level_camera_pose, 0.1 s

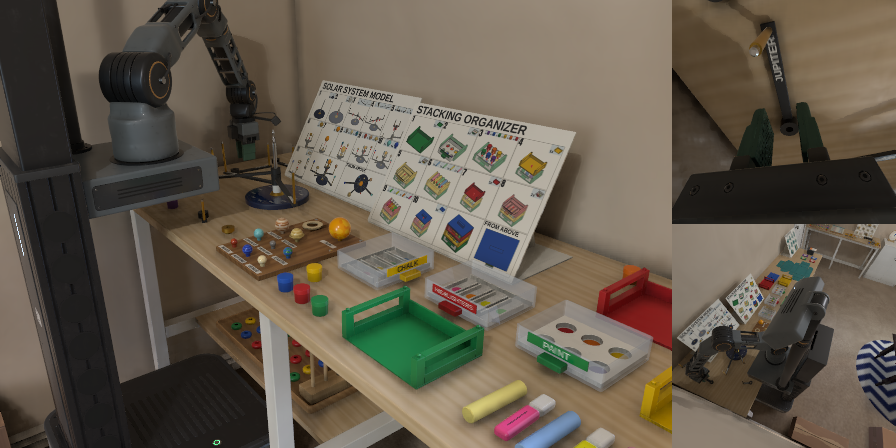R -284 472 1784, 0 100 0, 54 0 -84, 28. Base. Camera 1285, -1 37 93, 100 2 0
R429618696500600500554500416028 B500500500

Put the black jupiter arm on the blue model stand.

R429620696500600500554500416028
